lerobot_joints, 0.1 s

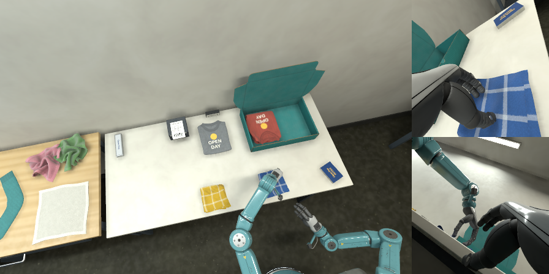R joints 68 49 -90 132 -68 -60 107, 544 -62 13, 84 45 -31, 27 15 95, 64, tips 15 7 124, 21 86 125, 4 87 125. L joints 111 12 -74 60 83 -66 -4, 720 12 29, 0 0 -100, -65 76 0, 44, tips 15 -17 124, 21 -76 125, 4 -76 125. Torso joints 76. Base. Camera 440 381 1344, 43 -3 -90, -19 -98 -5
{"right_j1.pos": 68.2, "right_j2.pos": 49.2, "right_j3.pos": -89.6, "right_j4.pos": 131.8, "right_j5.pos": -68.5, "right_j6.pos": -60.3, "right_j7.pos": 107.4, "right_grip.pos": 67, "right_thumb_x.pos": 15.3, "right_thumb_y.pos": 7.3, "right_thumb_z.pos": 124.3, "right_index_x.pos": 21.2, "right_index_y.pos": 86.3, "right_index_z.pos": 125.3, "right_middle_x.pos": 3.7, "right_middle_y.pos": 86.6, "right_middle_z.pos": 125.1, "left_j1.pos": 110.6, "left_j2.pos": 12.5, "left_j3.pos": -74.3, "left_j4.pos": 59.9, "left_j5.pos": 83.1, "left_j6.pos": -65.7, "left_j7.pos": -3.6, "left_grip.pos": 46, "left_thumb_x.pos": 15.3, "left_thumb_y.pos": -17.3, "left_thumb_z.pos": 124.2, "left_index_x.pos": 21.2, "left_index_y.pos": -76.1, "left_index_z.pos": 125.2, "left_middle_x.pos": 3.8, "left_middle_y.pos": -76.5, "left_middle_z.pos": 124.8, "t1.pos": 75.9, "forward.pos": 0.0, "left.pos": 0.0, "turn_left.pos": 0.0}

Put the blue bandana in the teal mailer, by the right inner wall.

{"right_j1.pos": 68.2, "right_j2.pos": 49.2, "right_j3.pos": -89.6, "right_j4.pos": 131.8, "right_j5.pos": -68.5, "right_j6.pos": -60.3, "right_j7.pos": 107.4, "right_grip.pos": 67, "right_thumb_x.pos": 15.4, "right_thumb_y.pos": 6.9, "right_thumb_z.pos": 124.3, "right_index_x.pos": 21.1, "right_index_y.pos": 86.4, "right_index_z.pos": 125.3, "right_middle_x.pos": 3.8, "right_middle_y.pos": 86.8, "right_middle_z.pos": 125.1, "left_j1.pos": 110.2, "left_j2.pos": 12.5, "left_j3.pos": -74.4, "left_j4.pos": 60.1, "left_j5.pos": 82.8, "left_j6.pos": -65.3, "left_j7.pos": -3.6, "left_grip.pos": 46, "left_thumb_x.pos": 15.4, "left_thumb_y.pos": -17.0, "left_thumb_z.pos": 124.3, "left_index_x.pos": 21.2, "left_index_y.pos": -76.2, "left_index_z.pos": 125.2, "left_middle_x.pos": 3.8, "left_middle_y.pos": -76.4, "left_middle_z.pos": 124.9, "t1.pos": 75.9, "forward.pos": 0.0, "left.pos": 0.0, "turn_left.pos": 0.0}
